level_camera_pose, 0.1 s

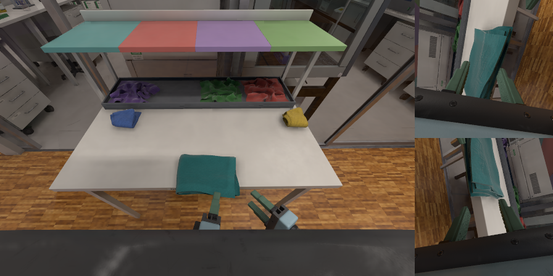R 154 513 144, -55 26 79, 0 -95 31, 51. L 28 490 132, 22 31 92, 0 95 -32, 49. Base. Head 0 52. Camera 1338, 0 78 62, 100 0 0
R538628286445526579500405531051 L507622283522531592500595468049 B500500500 E500500

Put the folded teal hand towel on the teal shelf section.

R538630287440524576500405531051 L511627283523531592500595469051
